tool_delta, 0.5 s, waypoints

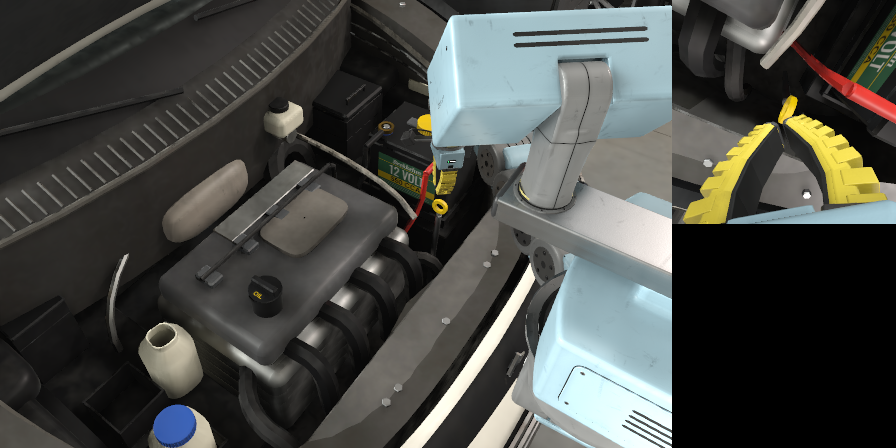R 217 922 981, 0 100 1, -10 0 99, 4. Base. Camera 1135, -1 73 69, 100 2 0

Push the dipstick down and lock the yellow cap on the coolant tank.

R616517417501500500586 B500500500
